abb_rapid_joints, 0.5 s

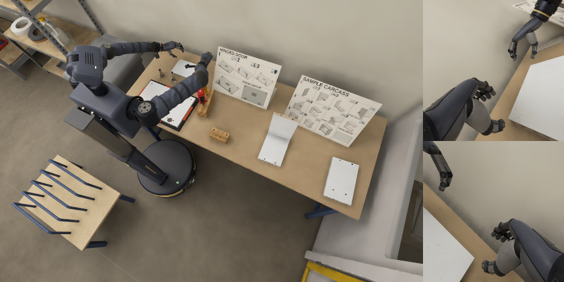R joints 84 21 -128 65 -10 -24 127, 748 -120 60, 44 12 -89, 85 25 45, 57, tips 15 11 124, 21 83 125, 4 83 125, -13 83 122, -28 85 109. L joints 75 26 -110 50 12 18 76, 738 121 62, 32 -32 -89, -64 62 -46, 57, tips 15 -11 124, 21 -83 125, 3 -83 125, -12 -83 122, -28 -86 109. Torso joints 719. Base. Camera -208 -839 1282, 30 28 -91, 47 -87 -11
T_ROB_R: MoveAbsJ [84.4,21.4,-128.4,65.5,-9.9,-24.5,126.8], vmax, fine, tool0;
T_ROB_R: g_MoveTo 57.2;
T_ROB_R: Set_thumb [15.1,10.6,124.3];
T_ROB_R: Set_index [20.8,82.6,125.4];
T_ROB_R: Set_middle [4.1,83.0,125.3];
T_ROB_R: Set_ring [-12.5,83.5,121.7];
T_ROB_R: Set_little [-27.6,85.3,109.3];
T_ROB_L: MoveAbsJ [75.4,26.3,-110.2,50.5,12.1,17.6,76.0], vmax, fine, tool0;
T_ROB_L: g_MoveTo 57.0;
T_ROB_L: Set_thumb [14.7,-10.8,124.4];
T_ROB_L: Set_index [20.7,-82.9,125.1];
T_ROB_L: Set_middle [3.5,-82.6,125.0];
T_ROB_L: Set_ring [-12.2,-83.1,122.0];
T_ROB_L: Set_little [-27.7,-85.7,108.9];
Set_torso [719.4];
Set_base [0.0,0.0,0.0];

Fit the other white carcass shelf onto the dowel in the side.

T_ROB_R: MoveAbsJ [81.9,20.5,-126.8,63.1,-11.6,-24.3,127.1], vmax, fine, tool0;
T_ROB_R: g_MoveTo 57.1;
T_ROB_R: Set_thumb [15.1,10.0,124.3];
T_ROB_R: Set_index [20.9,82.5,125.4];
T_ROB_R: Set_middle [4.1,82.8,125.3];
T_ROB_R: Set_ring [-12.6,84.0,121.7];
T_ROB_R: Set_little [-27.6,86.2,109.3];
T_ROB_L: MoveAbsJ [73.0,24.9,-108.7,47.9,12.1,18.2,74.4], vmax, fine, tool0;
T_ROB_L: g_MoveTo 57.1;
T_ROB_L: Set_thumb [14.7,-10.5,124.3];
T_ROB_L: Set_index [20.7,-83.1,125.1];
T_ROB_L: Set_middle [3.5,-82.3,125.0];
T_ROB_L: Set_ring [-12.1,-82.8,122.0];
T_ROB_L: Set_little [-27.3,-85.3,108.9];
